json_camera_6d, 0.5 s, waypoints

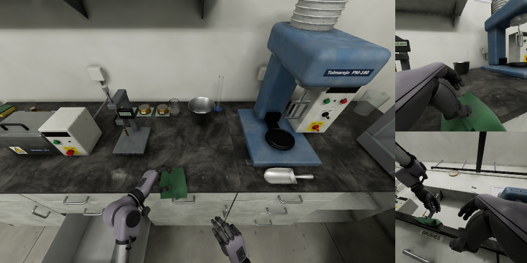R 70 380 613, -57 -42 71, 0 -86 -51, 55, tips 15 12 124, 24 81 125, 5 82 125, -11 40 66, -27 38 59. L -123 206 661, 62 21 75, -1 96 -27, 46, tips 15 -16 124, 23 -77 125, 5 -77 125, -11 -40 66, -27 -38 60. Base. Head 0 46. Camera 1505, 0 -70 -72
{"right": {"position": [0.070, 0.380, 0.613], "rotation": [-0.823, 0.292, -0.488, -0.005, -0.861, -0.508], "gripper": 0.055, "thumb": [0.015, 0.012, 0.124], "index": [0.024, 0.081, 0.125], "middle": [0.005, 0.082, 0.125], "ring": [-0.011, 0.040, 0.066], "little": [-0.027, 0.038, 0.059]}, "left": {"position": [-0.123, 0.206, 0.661], "rotation": [0.782, -0.162, -0.602, -0.006, 0.964, -0.267], "gripper": 0.046, "thumb": [0.015, -0.016, 0.124], "index": [0.023, -0.077, 0.125], "middle": [0.005, -0.077, 0.125], "ring": [-0.011, -0.040, 0.066], "little": [-0.027, -0.038, 0.060]}, "base": [0.000, 0.000, 0.000], "head": [0.001, 0.799]}

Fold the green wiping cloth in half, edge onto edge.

{"right": {"position": [0.070, 0.381, 0.613], "rotation": [-0.824, 0.291, -0.487, -0.004, -0.861, -0.508], "gripper": 0.055, "thumb": [0.015, 0.012, 0.124], "index": [0.024, 0.081, 0.125], "middle": [0.005, 0.082, 0.125], "ring": [-0.012, 0.040, 0.066], "little": [-0.027, 0.038, 0.059]}, "left": {"position": [-0.135, 0.270, 0.630], "rotation": [0.739, 0.134, -0.660, 0.004, 0.979, 0.203], "gripper": 0.046, "thumb": [0.015, -0.016, 0.124], "index": [0.023, -0.076, 0.125], "middle": [0.005, -0.077, 0.125], "ring": [-0.011, -0.040, 0.066], "little": [-0.027, -0.038, 0.060]}, "base": [0.000, 0.000, 0.000], "head": [0.002, 0.800]}
